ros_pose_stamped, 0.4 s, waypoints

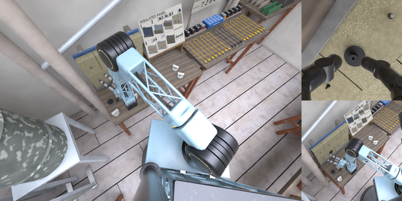R 532 583 120, 72 64 -26, -22 57 79, 30, tips 0 -28 176, 30 125 157, 0 25 178, -30 122 159. Base. Camera 0 212 1015, 41 6 -91, 14 -99 0
pose: {position: {x: 0.5315, y: 0.5827, z: 0.1202}, orientation: {x: 0.090, y: 0.789, z: 0.453, w: 0.405}}
gripper: {position: 0.0301}
thumb: {thumb_x: 0.0000, thumb_y: -0.0280, thumb_z: 0.1757}
index: {index_x: 0.0303, index_y: 0.1247, index_z: 0.1568}
middle: {middle_x: 0.0000, middle_y: 0.0254, middle_z: 0.1780}
ring: {ring_x: -0.0303, ring_y: 0.1220, ring_z: 0.1594}
base: {forward: 0.0000, left: 0.0000, turn_left: 0.000}

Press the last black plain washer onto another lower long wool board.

pose: {position: {x: 0.4853, y: 0.5913, z: 0.1161}, orientation: {x: 0.041, y: 0.906, z: 0.292, w: 0.304}}
thumb: {thumb_x: 0.0000, thumb_y: -0.0283, thumb_z: 0.1758}
index: {index_x: 0.0303, index_y: 0.1246, index_z: 0.1569}
middle: {middle_x: 0.0000, middle_y: 0.0257, middle_z: 0.1780}
ring: {ring_x: -0.0303, ring_y: 0.1253, ring_z: 0.1564}
base: {forward: 0.0001, left: 0.0000, turn_left: 0.000}
